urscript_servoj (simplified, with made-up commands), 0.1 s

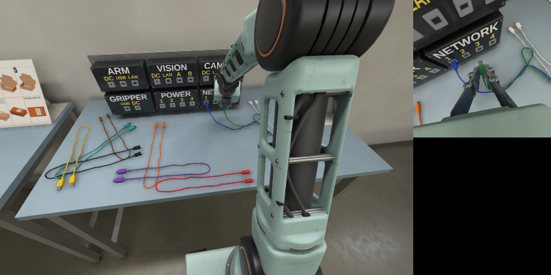R joints 3 20 2 108 -28 17 35, 650 -53 109, 59 -14 -79, -22 -98 1, 15. Torso joints 270. Base. Head -8 45. Camera 0 124 559, 70 -10 -71, -14 -99 0
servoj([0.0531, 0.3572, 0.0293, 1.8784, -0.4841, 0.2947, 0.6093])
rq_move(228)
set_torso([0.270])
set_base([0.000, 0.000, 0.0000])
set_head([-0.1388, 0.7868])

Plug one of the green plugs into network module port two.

servoj([0.2773, 0.4287, 0.2754, 1.8325, -0.3807, 0.2456, 0.2981])
rq_move(255)
set_base([0.000, 0.000, -0.0001])
set_head([-0.1401, 0.7887])
